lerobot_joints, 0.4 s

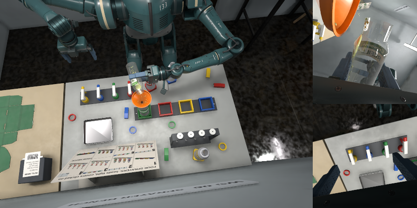R joints 13 112 11 127 -58 96 -142, 287 -346 286, 0 0 -100, 0 100 0, 110. L joints 77 32 -87 109 -2 8 -1, 417 -121 271, 7 -100 2, 16 3 99, 49. Torso joints 338. Base. Camera 826 -50 1021, -34 3 -94, 13 99 -1
{"right_j1.pos": 13.2, "right_j2.pos": 111.9, "right_j3.pos": 11.0, "right_j4.pos": 126.6, "right_j5.pos": -57.9, "right_j6.pos": 95.8, "right_j7.pos": -142.2, "right_grip.pos": 100, "left_j1.pos": 77.1, "left_j2.pos": 31.6, "left_j3.pos": -87.4, "left_j4.pos": 109.3, "left_j5.pos": -1.5, "left_j6.pos": 8.5, "left_j7.pos": -0.7, "left_grip.pos": 44, "t1.pos": 337.7, "forward.pos": 0.0, "left.pos": 0.0, "turn_left.pos": 0.0}

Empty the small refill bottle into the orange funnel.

{"right_j1.pos": 13.3, "right_j2.pos": 111.9, "right_j3.pos": 11.0, "right_j4.pos": 126.6, "right_j5.pos": -57.9, "right_j6.pos": 95.8, "right_j7.pos": -142.2, "right_grip.pos": 100, "left_j1.pos": 77.1, "left_j2.pos": 31.6, "left_j3.pos": -87.4, "left_j4.pos": 109.3, "left_j5.pos": -1.5, "left_j6.pos": 8.5, "left_j7.pos": -0.7, "left_grip.pos": 37, "t1.pos": 337.7, "forward.pos": -0.2, "left.pos": 0.0, "turn_left.pos": 0.0}
